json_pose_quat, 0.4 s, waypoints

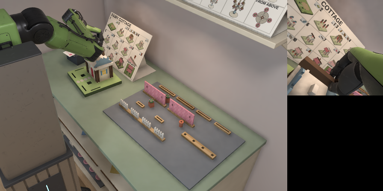R 401 -551 1043, -25 -5 -97, -8 -99 7, 5, tips 16 34 124, 25 53 126, 7 54 125, -10 43 56. Base. Camera -907 53 1859, 62 -45 -64, -57 -82 1
{"arm": {"position": [0.401, -0.551, 1.043], "rotation": [0.030, 0.991, -0.044, -0.123], "gripper": 0.005, "thumb": [0.016, 0.034, 0.124], "index": [0.025, 0.053, 0.126], "middle": [0.007, 0.054, 0.125], "ring": [-0.010, 0.043, 0.056]}, "base": [0.000, 0.000, 0.000]}

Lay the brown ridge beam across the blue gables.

{"arm": {"position": [0.400, -0.550, 1.029], "rotation": [0.026, 0.991, -0.044, -0.121], "gripper": 0.000, "thumb": [0.018, 0.052, 0.118], "index": [0.021, 0.044, 0.122], "middle": [0.005, 0.047, 0.121], "ring": [-0.010, 0.042, 0.057]}}
